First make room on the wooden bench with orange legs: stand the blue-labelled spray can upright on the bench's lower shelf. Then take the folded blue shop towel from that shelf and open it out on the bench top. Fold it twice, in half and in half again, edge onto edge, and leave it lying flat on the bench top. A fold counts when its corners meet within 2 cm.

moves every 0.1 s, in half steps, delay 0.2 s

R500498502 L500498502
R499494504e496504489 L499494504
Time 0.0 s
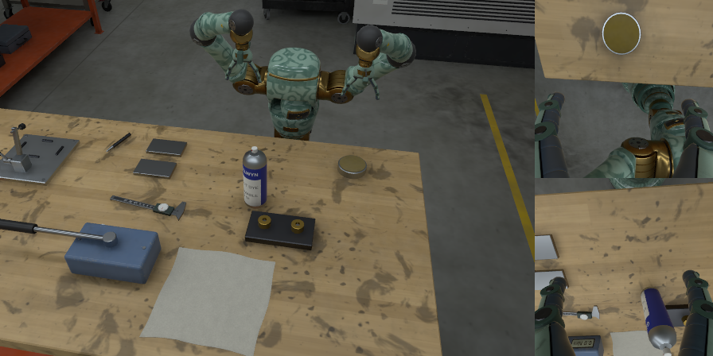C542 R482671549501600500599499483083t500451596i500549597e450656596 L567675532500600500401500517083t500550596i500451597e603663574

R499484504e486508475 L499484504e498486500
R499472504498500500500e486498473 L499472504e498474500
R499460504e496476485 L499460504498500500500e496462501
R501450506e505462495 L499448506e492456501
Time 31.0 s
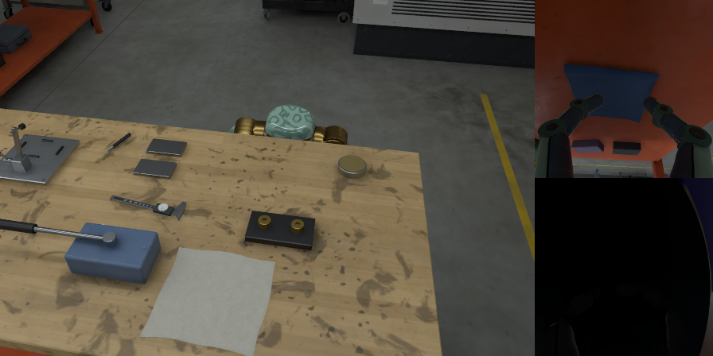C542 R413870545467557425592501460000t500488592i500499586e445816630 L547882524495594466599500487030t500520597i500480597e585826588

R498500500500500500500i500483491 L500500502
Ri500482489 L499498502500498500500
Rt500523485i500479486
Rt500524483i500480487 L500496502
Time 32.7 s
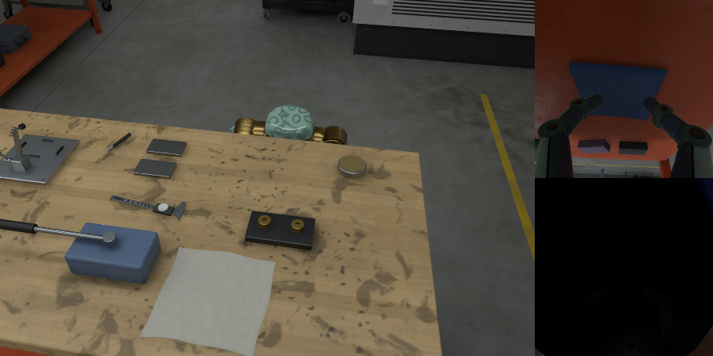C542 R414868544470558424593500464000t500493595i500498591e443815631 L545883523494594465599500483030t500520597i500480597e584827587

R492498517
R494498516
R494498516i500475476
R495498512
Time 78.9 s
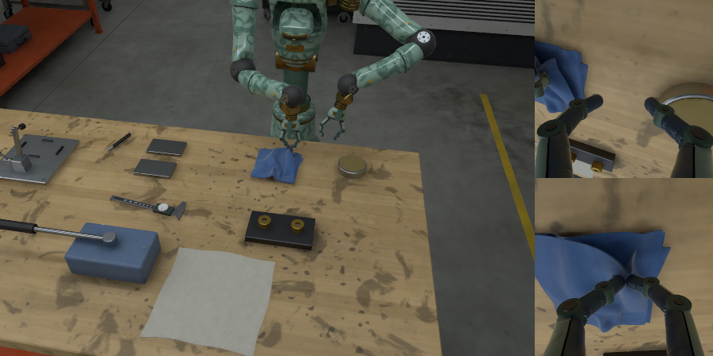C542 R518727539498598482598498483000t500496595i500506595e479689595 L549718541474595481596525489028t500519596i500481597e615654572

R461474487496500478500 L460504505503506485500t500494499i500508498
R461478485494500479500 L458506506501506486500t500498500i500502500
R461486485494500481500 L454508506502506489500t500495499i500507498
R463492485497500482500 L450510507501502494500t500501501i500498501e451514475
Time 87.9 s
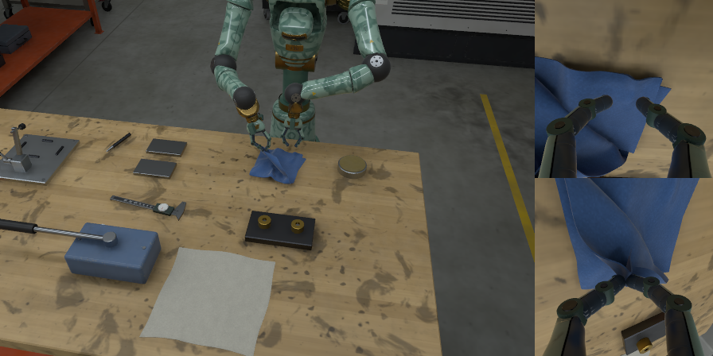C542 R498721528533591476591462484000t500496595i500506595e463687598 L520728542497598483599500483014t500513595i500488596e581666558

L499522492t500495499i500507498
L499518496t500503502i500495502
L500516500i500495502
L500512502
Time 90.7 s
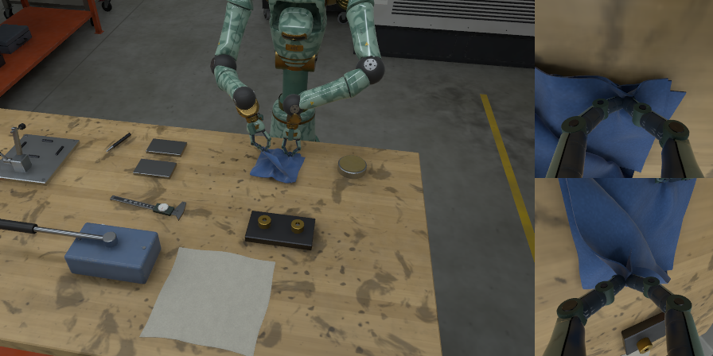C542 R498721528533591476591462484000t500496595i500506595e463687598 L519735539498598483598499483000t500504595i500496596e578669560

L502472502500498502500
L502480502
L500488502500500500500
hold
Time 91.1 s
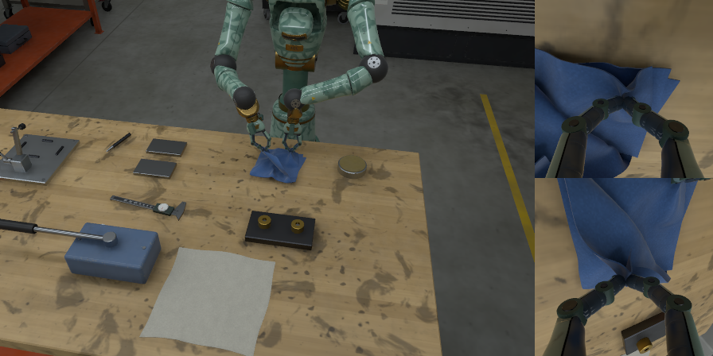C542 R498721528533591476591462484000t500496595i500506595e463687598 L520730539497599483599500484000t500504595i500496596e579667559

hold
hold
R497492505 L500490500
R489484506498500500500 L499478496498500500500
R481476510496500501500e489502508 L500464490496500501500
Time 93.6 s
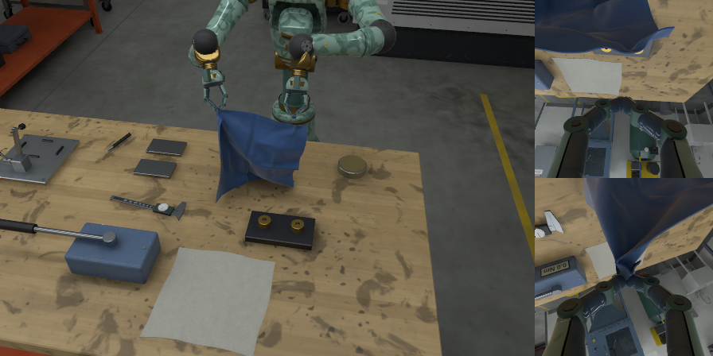C542 R467666501517579442594468484000t500496595i500506595e451665580 L517666493491584446599500483000t500502595i500498595e577636547

R493474473492502501500 L497476474492500501500i500518489
R498486488 L500486488
hold
Lt500497499i500508496
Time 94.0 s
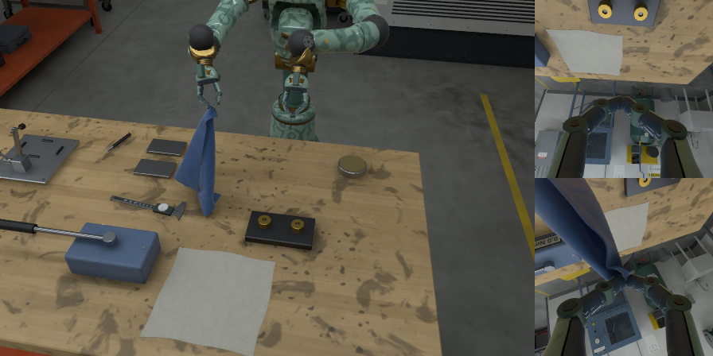C542 R465658491514575435594469484000t500496595i500506595e453658574 L516658482489579440599500483000t500502595i500496596e571633546

Lt500500499i500504498
Lt500500499
hold
L503500506
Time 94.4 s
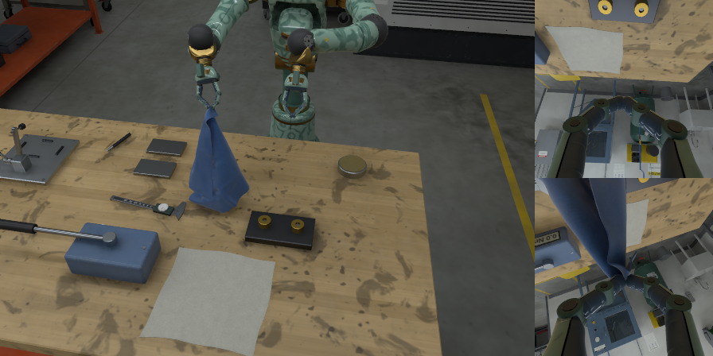C542 R465658490514575435594469484000t500496595i500506595e454657573 L516658482489579440599500483000t500503595i500496596e571633546

R501498506 Le500492500
hold
hold
hold
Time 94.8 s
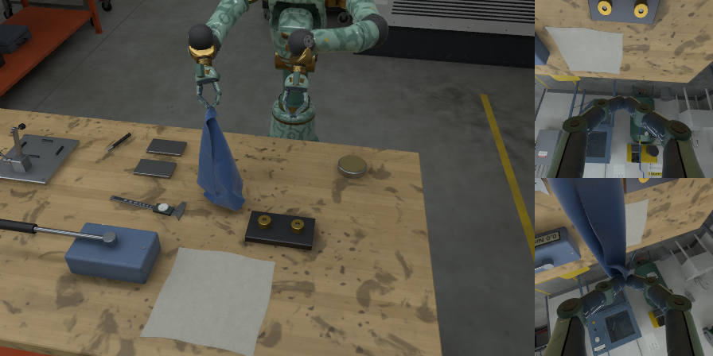C542 R465658490514575435594469484000t500496595i500506595e453657574 L516658482489579440599500483000t500504595i500496596e571632546

hold
hold
hold
L503498504
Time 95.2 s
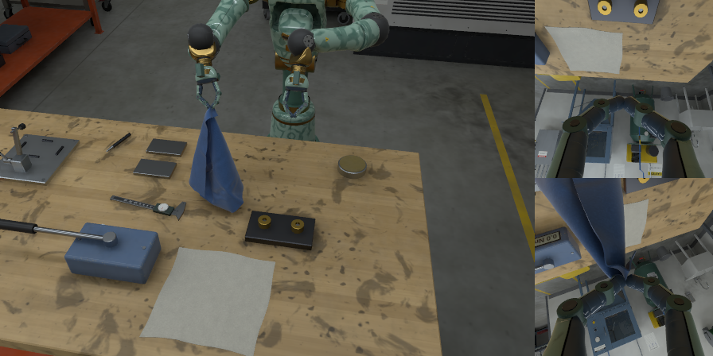C542 R465658491514575435594469484000t500496595i500506595e453657574 L516658482489579440599500483000t500504595i500496596e572631546

hold
hold
hold
hold
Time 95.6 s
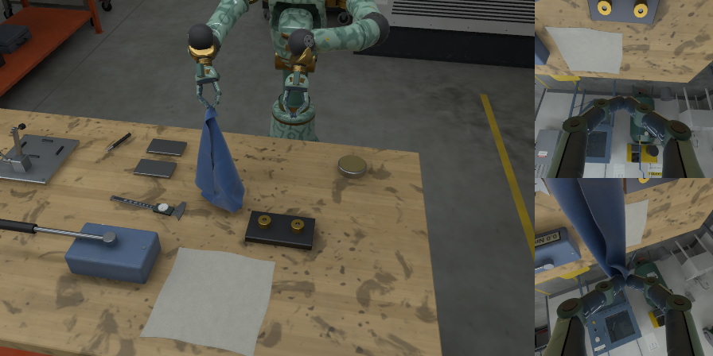C542 R465658491514575435594469484000t500496595i500506595e453657574 L516658482489579440599500483000t500504595i500496596e572631546

hold
hold
hold
Lt500497499
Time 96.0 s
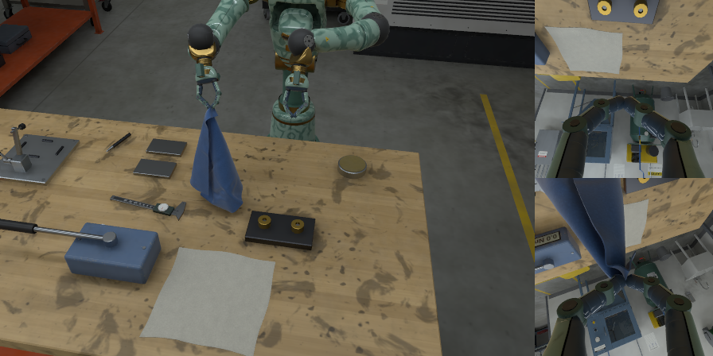C542 R465658491514575435594469484000t500496595i500506595e453657574 L516658482489579440599500483000t500504595i500496596e572631546

hold
hold
hold
hold
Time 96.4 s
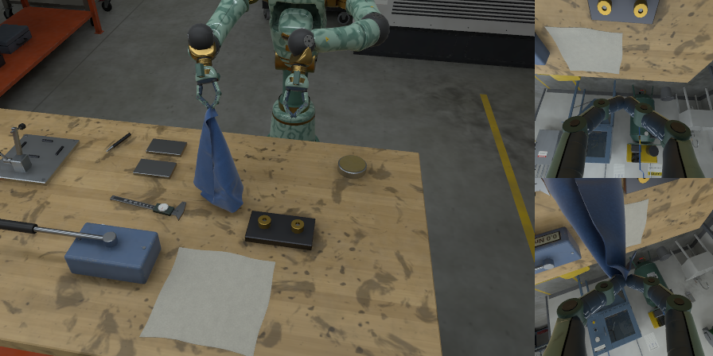C542 R465658491514575435594469484000t500496595i500506595e453657574 L516658482489579440599500483000t500504595i500496596e572631546

hold
hold
hold
hold
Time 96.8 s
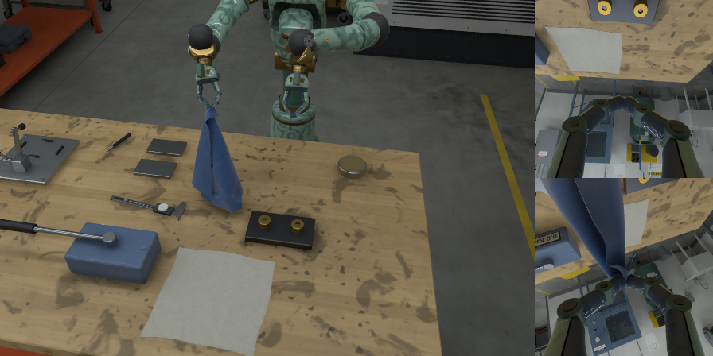C542 R465658491514575435594469484000t500496595i500506595e453657574 L516658482489579440599500483000t500504595i500496596e572631546

hold
hold
hold
hold
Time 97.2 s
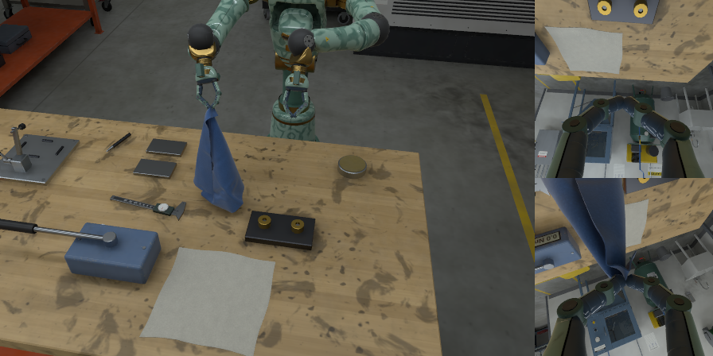C542 R465658491514575435594469484000t500496595i500506595e453657574 L516658482489579440599500483000t500504595i500496596e572631546

hold
hold
hold
hold
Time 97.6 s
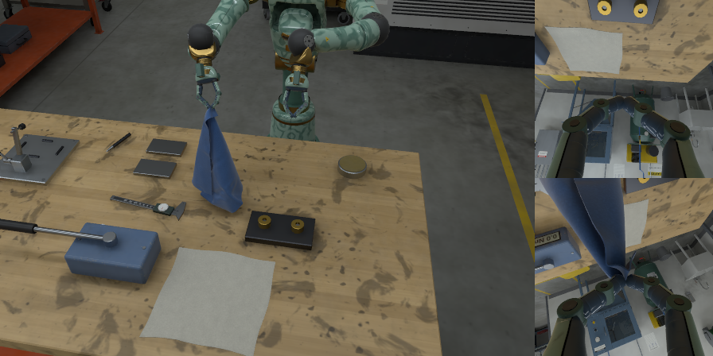C542 R465658491514575435594469484000t500496595i500506595e453657574 L516658482489579440599500483000t500504595i500496596e572631546

hold
hold
Lt500498499
hold
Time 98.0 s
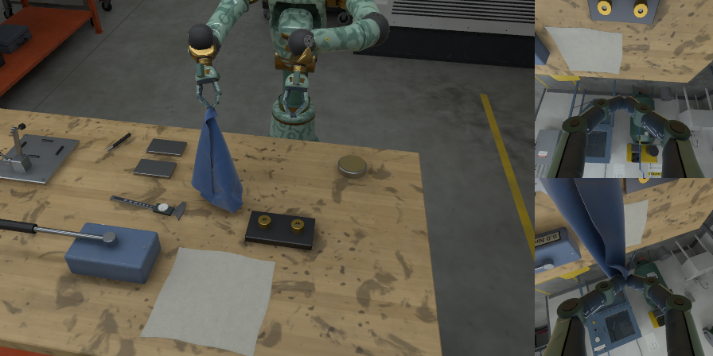C542 R465658491514575435594469484000t500496595i500506595e453657574 L516658482489579440599500483000t500504595i500496596e572631546

hold
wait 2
R503498504 L501500506
R505494507 L505508515498504500500t500501500i500502499
R508490513 L509518527498506500500t500510502i500491501
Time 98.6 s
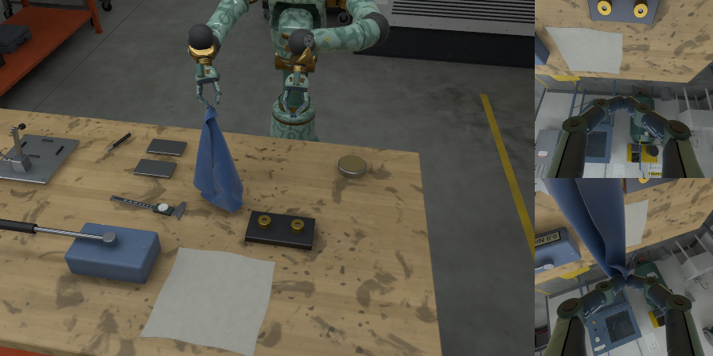C542 R465658491514575435594469484000t500496595i500506595e453657574 L516658482489579440599500483000t500504595i500496596e572631546

R514482520 L515532548500510500500t500519501i500481501
R517476525 L520544565500514500500t500520501i500479501
R520472529 L524552575500516500500
R522470530500502498500 L523556579500518500500t500505500
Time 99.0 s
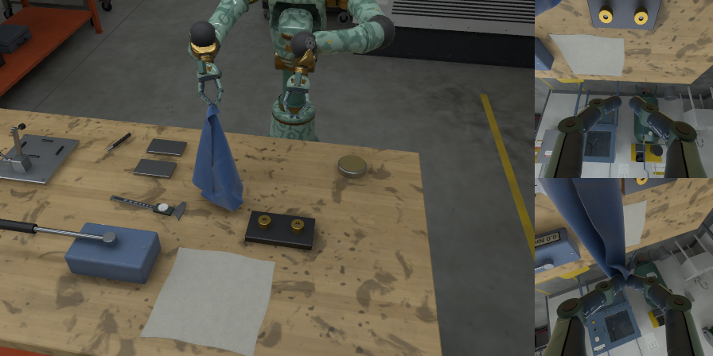C542 R466657492514575435594469484000t500496595i500506595e453658574 L517661486487578439598500480005t500509596i500493596e577634547

R522470530 L521556580500518500500t500501500
R520470531500500498500 L519556580500518500500
R520474531 L513556581498520500500
R520476531 L503556581498522500500
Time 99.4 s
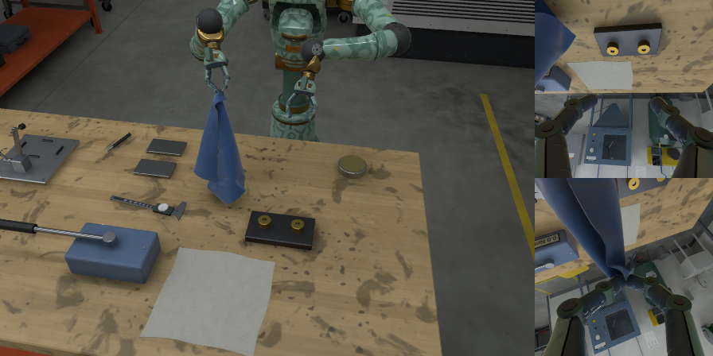C542 R470650499514575435593468484000t500496595i500506595e453658574 L522674504479578442594500466040t500526597i500475597e590641551

R522480529 L493554583498524502500
R522482529 L485552582496526503500
R520484531 L481550583494526503500
R520484531498500500500 L479550583494526503500
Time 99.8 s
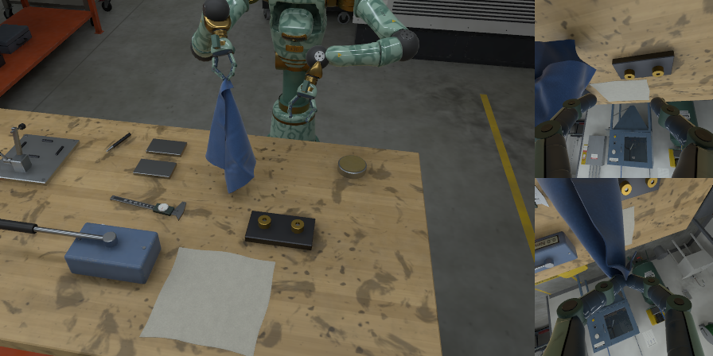C542 R475645505514574435593468484000t500496595i500506595e453658574 L522686521469577445587500452040t500525597i500475597e598648556

R520484529 L481548581494526503500
R517484525e492490501 L481544575496524503500
R514488520e484486503 L486534556498518502500
R509492515e486488503 L491522536498512502500
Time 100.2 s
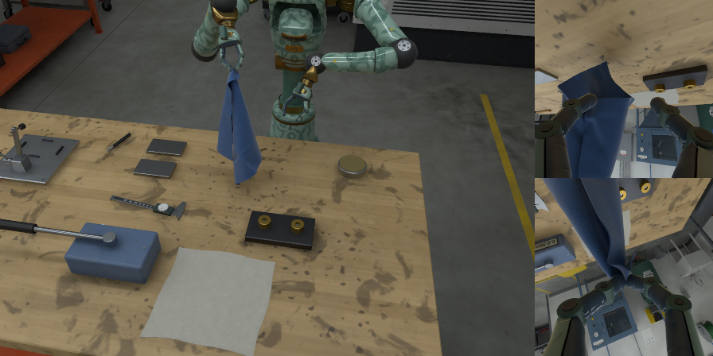C542 R479642510514574434593468484000t500496595i500506595e453658574 L518697538457574449576500435040t500525597i500475597e599657560

L495510519
hold
R501498504
R501498504
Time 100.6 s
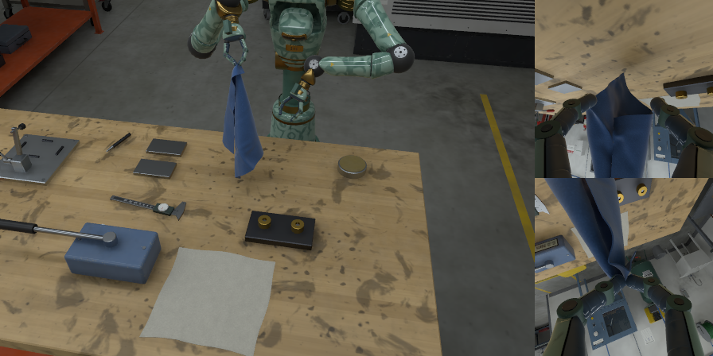C542 R481640513514574434593468484000t500496595i500506595e451656575 L515702547451573452570500428040t500525597i500475597e598661562

hold
hold
hold
L498500500
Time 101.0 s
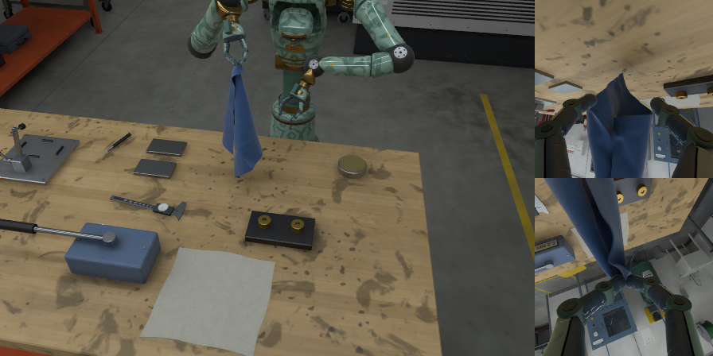C542 R481640513514574434593468484000t500496595i500506595e451656575 L515703547451573452570500428040t500525597i500475597e598661562

hold
hold
hold
hold
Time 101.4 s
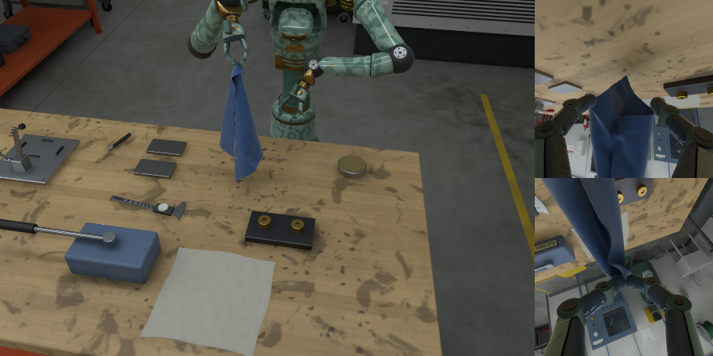C542 R481640513514574434593468484000t500496595i500506595e451656575 L515703546451573452570500428040t500525597i500475597e598661562

hold
hold
hold
hold
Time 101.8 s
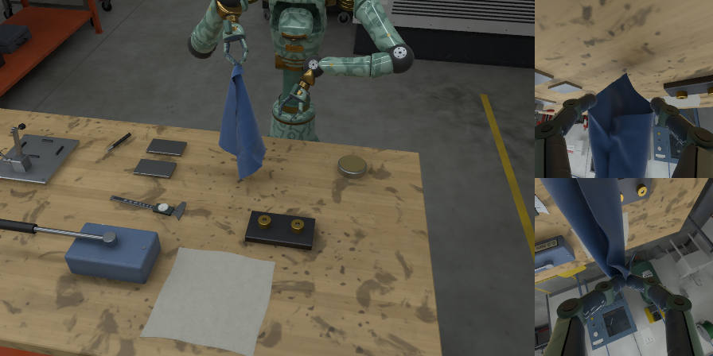C542 R481640513514574434593468484000t500496595i500506595e451656575 L515703546451573452570500428040t500525597i500475597e598661562

hold
hold
hold
hold
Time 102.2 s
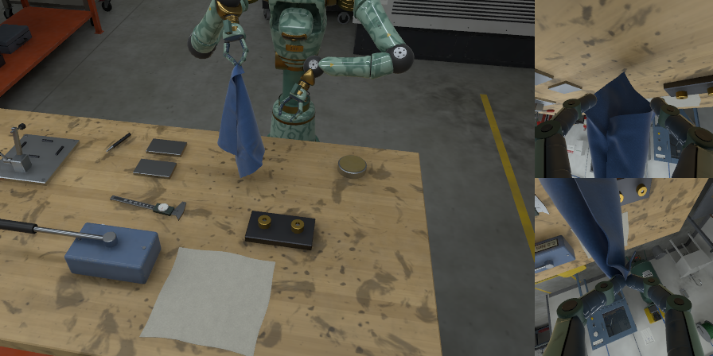C542 R481640513514574434593468484000t500496595i500506595e451656575 L515703546451573452570500428040t500525597i500475597e598661562

hold
hold
hold
hold
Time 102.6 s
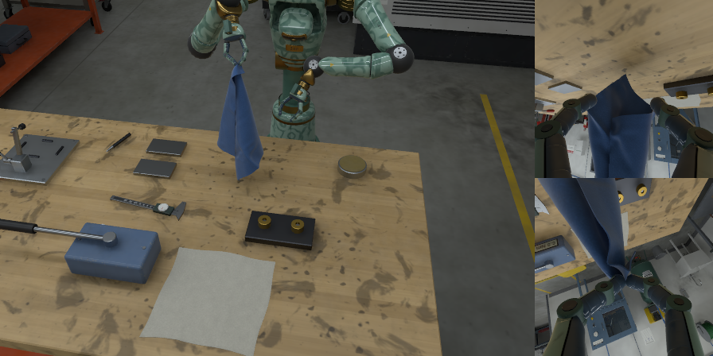C542 R481640513514574434593468484000t500496595i500506595e451656575 L515703546451573452570500428040t500525597i500475597e598661562

hold
hold
hold
hold
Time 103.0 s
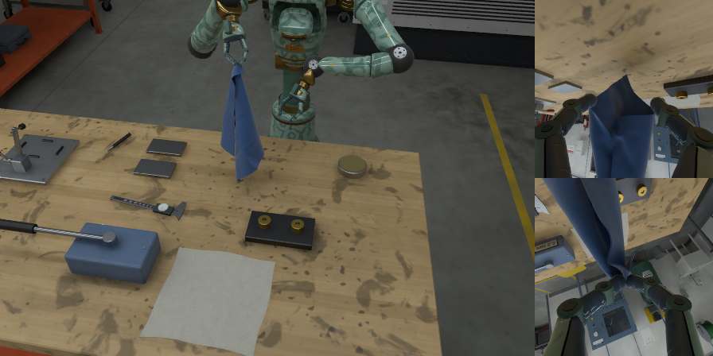C542 R481640513514574434593468484000t500496595i500506595e451656575 L515703546451573452570500428040t500525597i500475597e598661562

hold
hold
hold
hold
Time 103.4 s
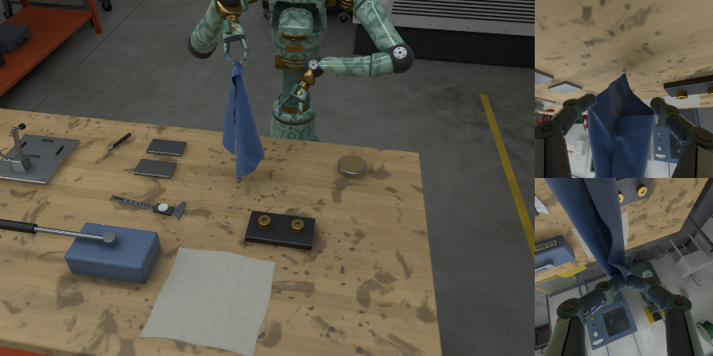C542 R481640513514574434593468484000t500496595i500506595e451656575 L515703546451573452570500428040t500525597i500475597e598661562

hold
hold
hold
hold
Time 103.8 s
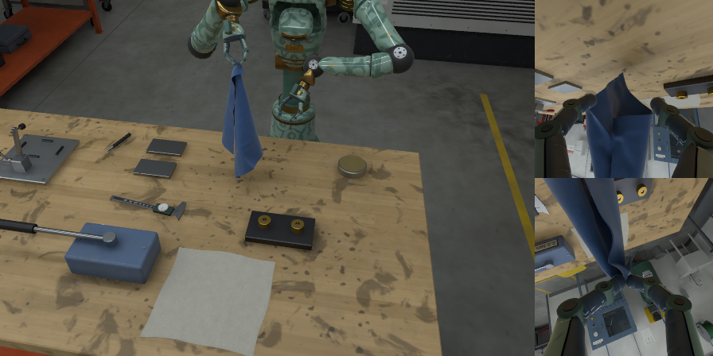C542 R481640513514574434593468484000t500496595i500506595e451656575 L515703546451573452570500428040t500525597i500475597e598661562

hold
hold
hold
hold
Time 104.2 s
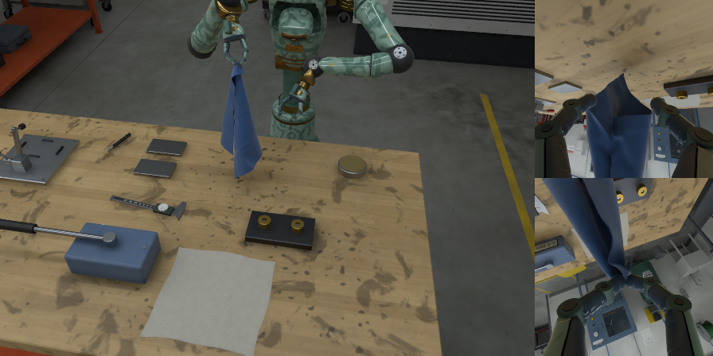C542 R481640513514574434593468484000t500496595i500506595e451656575 L515703546451573452570500428040t500525597i500475597e598661562

hold
hold
hold
hold
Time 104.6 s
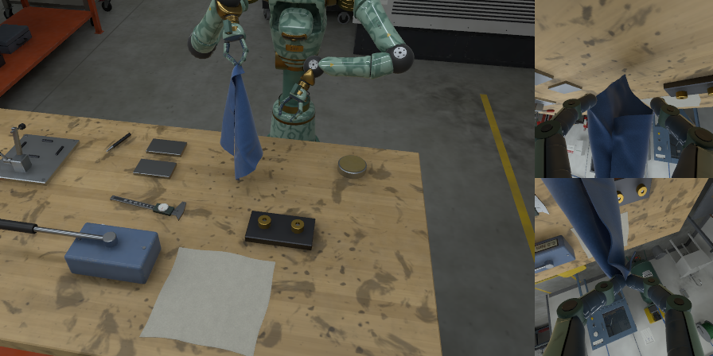C542 R481640513514574434593468484000t500496595i500506595e451656575 L515703546451573452570500428040t500525597i500475597e598661562

hold
hold
hold
hold
